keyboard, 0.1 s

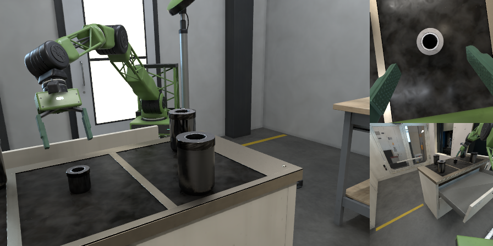R -328 230 772, 29 88 -38, -80 1 -59, 104. Base. Camera 613, -1 24 97, 100 3 0

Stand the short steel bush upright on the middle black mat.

> a2 r7 w3
